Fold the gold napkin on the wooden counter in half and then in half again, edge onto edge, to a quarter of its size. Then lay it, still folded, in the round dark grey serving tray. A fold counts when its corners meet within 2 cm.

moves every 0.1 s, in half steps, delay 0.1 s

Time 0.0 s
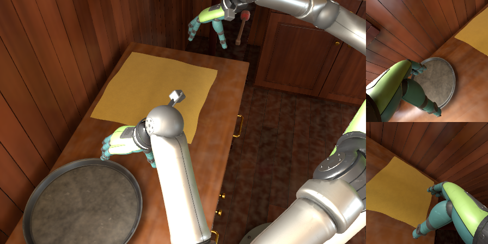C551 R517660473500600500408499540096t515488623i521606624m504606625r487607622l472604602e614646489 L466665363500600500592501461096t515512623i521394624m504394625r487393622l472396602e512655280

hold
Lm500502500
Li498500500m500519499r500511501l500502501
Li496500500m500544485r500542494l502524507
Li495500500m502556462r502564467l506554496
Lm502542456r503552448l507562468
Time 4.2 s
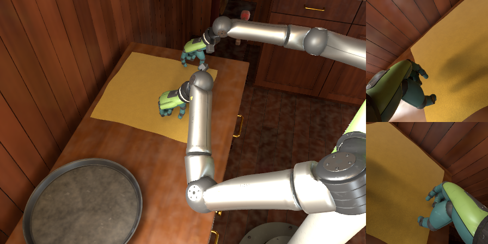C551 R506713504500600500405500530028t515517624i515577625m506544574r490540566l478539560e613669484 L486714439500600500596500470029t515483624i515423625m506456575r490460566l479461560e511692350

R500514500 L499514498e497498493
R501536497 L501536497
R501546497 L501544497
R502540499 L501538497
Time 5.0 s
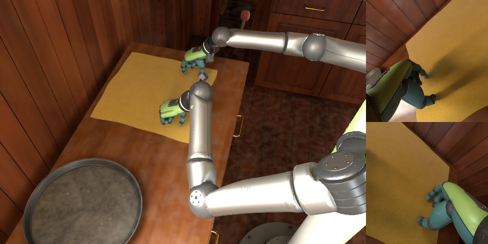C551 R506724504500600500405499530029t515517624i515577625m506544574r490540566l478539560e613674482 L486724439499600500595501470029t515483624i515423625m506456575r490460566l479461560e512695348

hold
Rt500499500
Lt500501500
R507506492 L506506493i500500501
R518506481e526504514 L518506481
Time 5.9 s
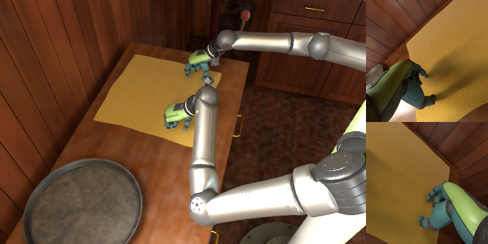C551 R511724498499600501404499529028t514518624i515577625m506544574r490540566l478539560e620675485 L491724434499600501596501471031t515484624i515420626m506456575r490460566l479461560e513697342

R543506450i500499499 L545506449497498499500t501487498i501514497m500500497r500500497l500500497e503508459
R547506448499498498500t502497500i501499499 L549506447t501486498i501516497m500500497l501500497e503506459
R547506448 L549506447t500493499i501508499m500500497r500500497
R547506448t501496500 L549504447499498498500t499499501i500502501m500500497r500500497l501499497
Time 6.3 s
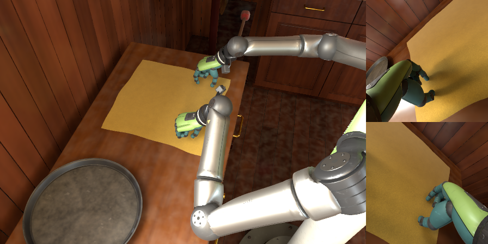C551 R520724488499600501404499528028t514518625i515577625m506544574r490540566l478539560e629678488 L501724423499600501596501472012t516471622i516433624m507456572r490460564l479461557e514699334

R547506448498498501500 L549502447t499503501i500499501m500500497
R546506451 L547504448t499502501i499499501m500500497r500499497
R543506454499498498500e531506506 L544504452r500499499l500499499
R537506457e527504505 L539504456t499501501m499500500l500500501
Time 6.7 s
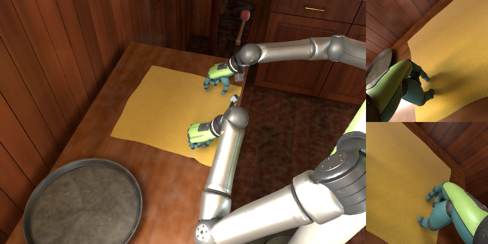C551 R530724478499600500404499527029t515516624i515577625m506544575r490540566l478539560e637681490 L511724412499600501596502472011t516470623i516434625m507456568r490460561l479460554e516702325

R533506461t502497500e523506503 L535504460497498499500m500500502r500500502
R531506466 L531506466m500500503l500501502
R521506478t502497501 L522506477m500500503r500500502l500501502
R510506489 Lr500500502
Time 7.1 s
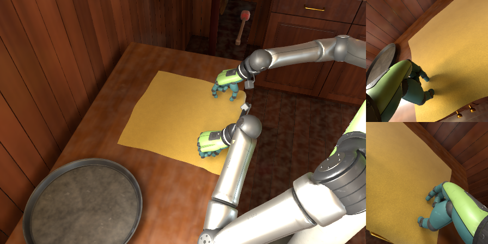C551 R537724470499600501404499527030t515516624i515577625m506544575r490540566l478539560e642682491 L519724404498600501596502473010t516470624i515432625m506457569r490460562l479460555e518702320

R504496498t501498501 L503496497m500500502
R503482501 L501482497l500500501e491492509
R500460500t500501500 L500460500r500500501e481482515
R500444500 L499444503t500508500i500494500m500500502r500500502l500500502e451446522
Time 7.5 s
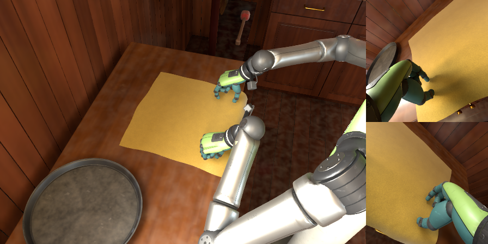C551 R538722468500600500404500527032t516514625i515577625m506544575r490540566l478539560e642682491 L520722403499600500596501473011t515471624i516433625m506457571r490460563l479461557e518702320

R500454500t499502499 L498454501t500513500i500490500m500500502e443432519
R500480500 L499478498m500500502r500500502e468458508
R500494500
L500500500
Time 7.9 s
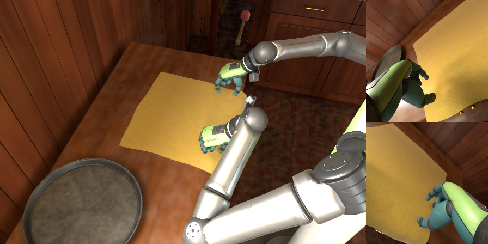C551 R538714468500600500404499527030t515516624i515577625m506544575r490540566l478539560e641678492 L520714403499600500596501473026t515481624i516425625m506457573r490460565l478461559e509692323

hold
R511496500503500507500 L493496508503500507500
R527490501506500519500 L483490521507502521500
R538488502507502525500 L481486526510502531500
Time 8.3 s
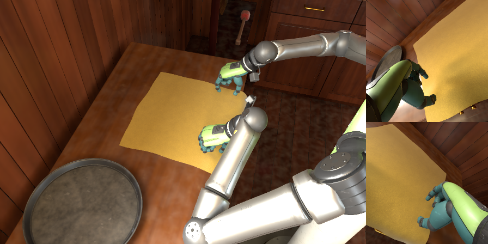C551 R539713468498600501404497527029t515516624i515577625m506544575r490540566l478539560e643678493 L520714403497600501596503473029t515484624i516423625m506457574r490460566l478461559e509692323

R542490501508502527500 L486488522511502534500
R541492499509502529500 L492492512511502534500
R541494499509502529500 L501496506511502534500
R541498499508502527500 L505500502513502534500
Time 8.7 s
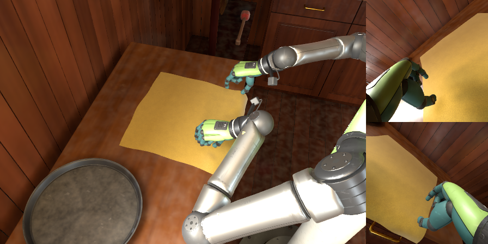C551 R547711469477597507407476527029t515516624i515577625m506544575r490540566l478539560e659681493 L515711408473596508592528473029t515484624i516423625m506457574r490460566l478461559e508692326

R539500500510504526500 L507500497512502532500
R539500500510504526500 L512500492510502533500e513516494
R542502501508502527500 L518502487511502534500e523530487
R542500501509502529500 L528502479511502534500e534540478
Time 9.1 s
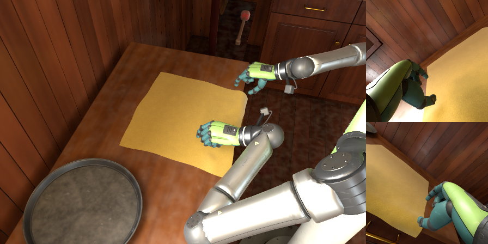C551 R555710469458590515414456527029t515516624i515577625m506544575r490540566l478539560e675685489 L516710408450585517581552475029t515484624i516423625m506457574r490460566l478461559e510694326

R541502499509502529500 L538502467510502533500e541544468
R538502501510502526500 L549504458510502531500e546544461
R536504501508502523500 L556506448511502528500e551542453
R533506500507502521500 L558506445509502525500e552536450
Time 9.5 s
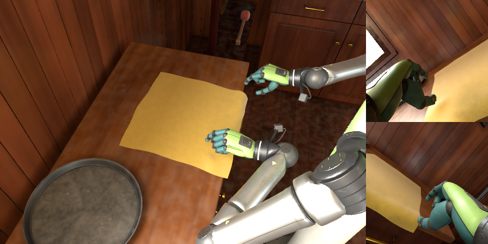C551 R563709470441578521426437525029t515516624i515577625m506544575r490540566l478539560e691688483 L524710402432569524566572478029t515484624i516423625m506457574r490460566l478461559e518703320

R529508500506502517500 L540504462505500515500e535522466
R518508501503502512500 L513502485
L501502497
R500502500501500502500
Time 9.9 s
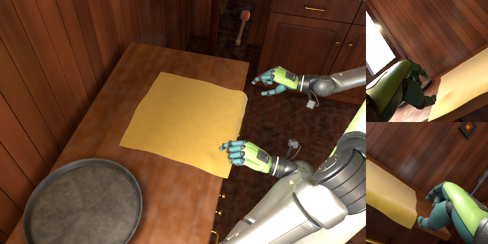C551 R569710470432569524435428523029t515516624i515577625m506544575r490540566l478539560e700690476 L532710394424560527556580481029t515484624i516423625m506457574r490460566l478461559e526708313

hold
hold
Rt500499500i500502500 L497500499501502502500t500499500
R496510502t500493500i500507500 L491502491503514507500t500495500i499504500e496480451
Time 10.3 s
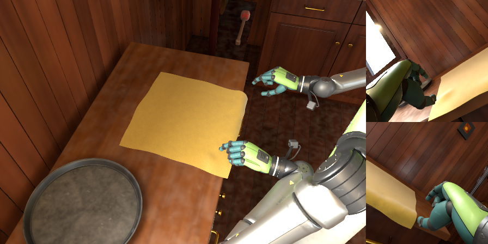C551 R569711470431568524436427523029t515516624i515577625m506544575r490540566l478539560e701690475 L532710394424560526556580481029t515484624i516423625m506457574r490460566l478461559e526708313

R493520503501500502500t500491500i500509500e495512494 L485502481508526514500e495458408
R492524501502500504500e495518489 L482504475510532517500t500495500i500504500e489440402
R493524503502500504500e498520486 L483506477510532517500t500496500i501504500e477430420
R495522502502500504500e497520484 L485506482510532517500t501483496i502517496m500500498r500500498l501500499
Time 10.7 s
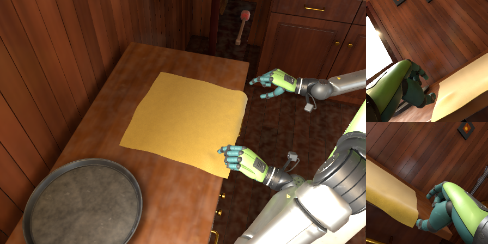C551 R568714471430567525437426522041t515508624i515585625m506544575r490540566l478539560e700692474 L529710391425551541545586477023t515479624i515427625m506457574r490460566l478461559e525700298

R495522502502500504500e497520484 L491506484509532516500t500499500i500502500m500499500r499500500l501500501
R492526501500500504500e495524480 L505508478506534508500t501487497i501512497m500500499r500500498l500500499
R491530504501500506500e494528476 L520512471501536502500t499508502i499492502m500500502r500500501l500500501
R493530503502500505500 L531516462497534499500
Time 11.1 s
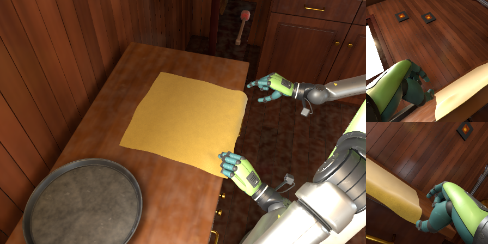C551 R566719471428565525439424521043t515507624i515586625m506544575r490540566l478539560e699697470 L528711388433540562530591473011t515471623i516435624m507456573r490460565l479461559e520686287

R493526503 L536522459497532497500i499491502
R490528502501500502500 L528532470496528495500
R489528505 L516542486497524497500
R487526506501502502500 L507548501499516498500
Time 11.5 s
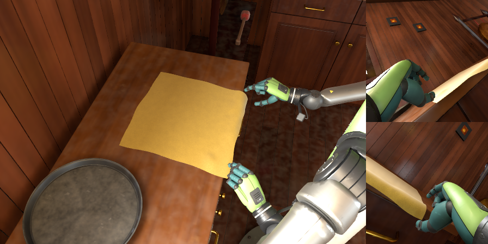C551 R564725472426563526441422521043t515507624i515586625m506544575r490540566l478539560e698703466 L536717381450543575524590464019t515477624i515429625m507457575r490460566l479461560e519675280

R485522505 L504548509500510500500
R477514508 L497534519500506500500
R468508512 L493518527
R465504514 L486508533
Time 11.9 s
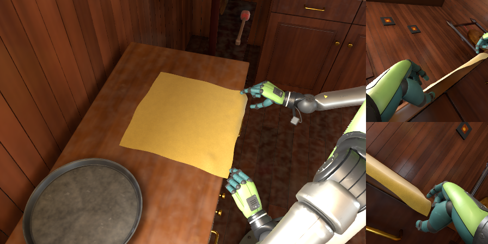C551 R560730473426562527442421521043t515507624i515586625m506544575r490540566l478539560e694707463 L537726383457543579521590462020t515477624i515429625m507457575r490460566l479461560e520678281

R466498513 L484502532
R479486507 L488494521
R493476503 L495488509
R500470500 L500486500
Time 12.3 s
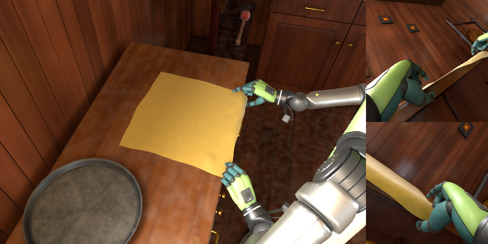C551 R553729476426562527442421521043t515507624i515586625m506544575r490540566l478539560e688709464 L534727389457544579521590462020t515477624i515429625m507457575r490460566l479461560e519680284

R500472500e501482522 L500488500
R500484500e500486515 L500492500500502500500
hold
L500500500500500500500
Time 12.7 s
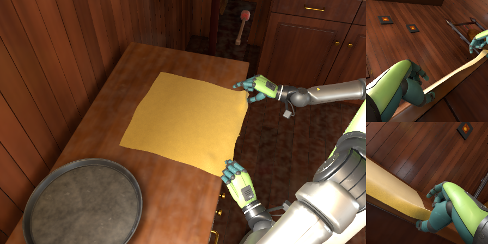C551 R553724476426562527442421521043t515507624i515586625m506544575r490540566l478539560e688706468 L534724389458544579521590461020t515477624i515429625m507457575r490460566l479461560e518679283

hold
R500500500t500504500i500496500 Lt501496500i500502500
R504500498t500506500i500494500 L499502498t501494500i500504500
R505500498t500506500i500494500 Li500504500
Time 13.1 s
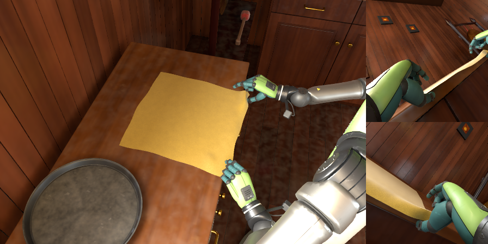C551 R554724476426562527442421521042t515507624i515586625m506544575r490540566l478539560e688706468 L534724389458544579521590461019t515477624i515429625m507457575r490460566l479461560e518679283

R508502499t500505500i500494500 L501502497t500495500i500505500
R508502499t500504500i500495500 Lt500496500i500505500
R509502496t500503500i500495500 L499502498t500496500i500505500
R507500497t500503500i500495500 L499502498t500496500i500505500
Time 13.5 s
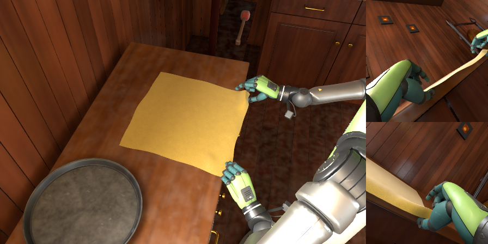C551 R555724475426562527442421521032t515514624i515578625m506544575r490540566l478539560e689706468 L534724389458544579521590461010t515470624i515435625m507457575r490460566l479461560e518679283

R507500497t500504500i500496500 Lt499496500i500505500
R508502499t500504500i500496500 L499500498t499496500i500505500
R508502499t500504500i500496500 L499500498t500496500i501505500
R507502497t500504500i500496500 L501502497t500496500i501505500
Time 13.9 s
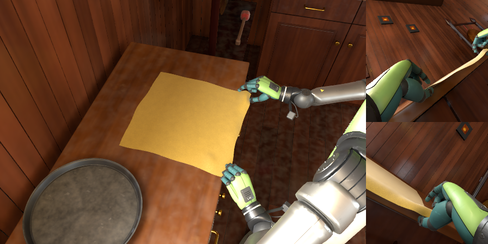C551 R557725475426562527442421521025t515518624i515573625m506544574r490540566l478539560e691705467 L534725388458544579521590461002t515465624i516441626m507457575r490460566l479461560e519679283

R509502496t500504500i500496500 L501502497t500496500i501505500
R510502498t500504500i500496500 L499502498t500496500i500505500
R508502499t500504500i500496500 L499502498t500495500i500505499
R507502497t500504500i500496500 Lt500495500i501506499
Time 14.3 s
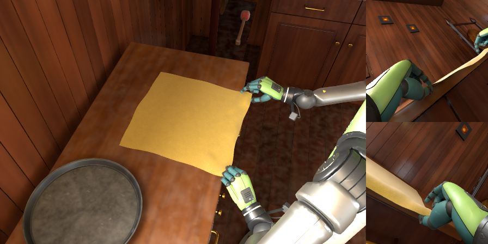C551 R559725474426562527442421521018t515522624i516568625m506544574r490540566l478539560e693705466 L534725388458544579521590461000t515462625i516446626m507457575r490460566l479461560e519678283

R507500497t500504500i500496500 L499502498t500492499i501507498
R507500497t500504500i500496500 L499502498i500502499
R507502497t500504500i500496500 L499502498t501493498i501507498
R508502499t500504500i500496500 L501502497t502485495i503515495m500500497r500500498l500500498
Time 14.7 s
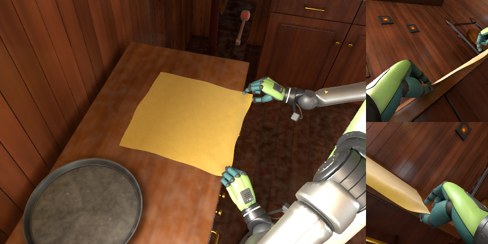C551 R560725473426562527442421521012t515527624i516564625m506544574r490540566l478539560e695705466 L533725387458544579521590461000t514460626i516445626m507457575r490460566l479461560e519678283

R508502499t500504500i500495500 Lt503479491i504523491r500500497
R507502497t499504500i500495500 L499502498t503476490i504525490m500500497l501500497
Rt499504500i500495500 Lm500500497r500500497l501499497
Rt500504500i501495500 Lm500500497r500500497
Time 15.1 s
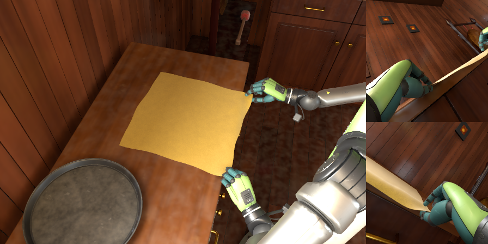C551 R562726473426562527442421521004t515532624i516558626m506544575r490540566l478539560e696704465 L534725387458544579521590462000t515460625i517447626m507457572r490460563l479461557e519678283

Rt500504500i501495500 Lm500500497r500500497l500500498
Rt500504500i501495500 Lm500500497r500500497l500500498
Rt500504500i500495499 Lm500500497l500500498
Rt500504500i500495499 Lm500500497r500499497l500499498
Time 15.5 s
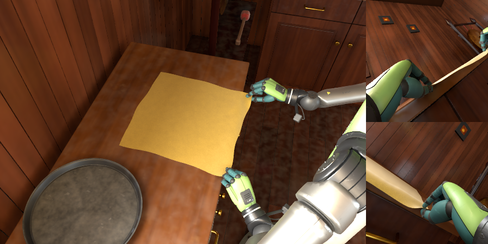C551 R562726473426562527442421521000t515536624i517553626m506544575r490540566l478539560e696704465 L533726387458544579521590462000t515461626i517447626m507457568r490460560l479460554e519678283

Rt500505500i501495499 Lm500500497l500499498
Rt500506500 Lm500500497
Rt500507500 Lm500499498r499499498l500499499
Rt501509497i501492497m500500499l501500499 Ll500499499
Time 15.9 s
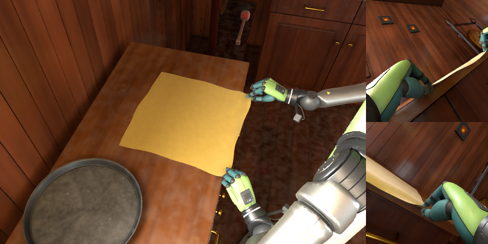C551 R562726473426562527442421521000t515538625i517552626m506544575r490540566l478539560e696704465 L533726387458544579521590462000t515461626i517447626m507456564r491459557l478459552e519678283

Rt501516494i502484494m500500497r500500497l501500497 Lm500499499r499499499
Rt503523490i504477490 Lr500498499
R498486501m500500497r500500497 L498488501
R496466502i504479490m500500497r500500497l501500497 L496468502
